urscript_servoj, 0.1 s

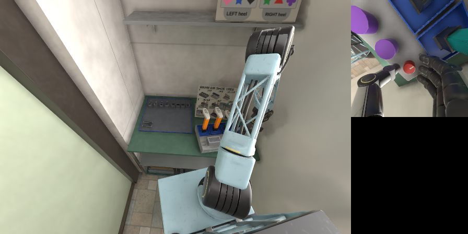R joints 31 45 -27 118 37 28 -37, 389 -447 100, -5 1 -100, 67 -74 -4, 46, tips 0 -36 176, 30 32 178, 0 34 178, -30 32 178. Torso joints 604. Base. Camera 15 186 951, 62 -14 -77, -22 -98 0
servoj([0.5368, 0.7812, -0.4655, 2.0579, 0.6499, 0.4909, -0.6422])
rq_move(177)
set_thumb([0.000, -0.036, 0.176])
set_index([0.030, 0.032, 0.178])
set_middle([0.000, 0.034, 0.178])
set_ring([-0.030, 0.032, 0.178])
set_torso([0.604])
set_base([0.000, 0.000, 0.0000])

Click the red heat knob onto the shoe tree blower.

servoj([0.5318, 0.7746, -0.4708, 2.0600, 0.6459, 0.4961, -0.6385])
rq_move(176)
set_index([0.030, 0.035, 0.178])
set_middle([0.000, 0.035, 0.178])
set_ring([-0.030, 0.035, 0.178])
set_base([0.000, 0.000, 0.0001])
